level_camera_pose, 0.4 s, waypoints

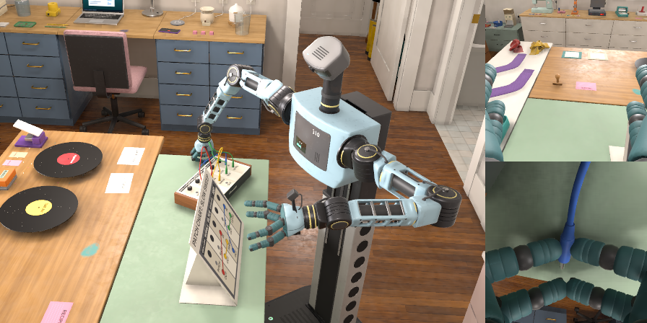R -147 1378 2130, -4 98 17, -96 1 -27, 5, tips 19 -10 108, 19 11 108, -19 6 108, -19 -6 108. L 45 893 1084, -99 15 -5, -5 0 100, 112, tips 19 66 131, 19 -66 131, -19 -66 131, -19 66 131. Base. Camera 1374, 1 54 84, 100 -2 0
R463845782496598517404501473005t500500500i500500500m500500500r500500500 L511723521401515495495500600112t500500500i500500500m500500500r500500500 B500500500

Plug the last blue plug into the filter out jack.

R459844783496598517403500475000t500502499i500497499m500498498r500502498
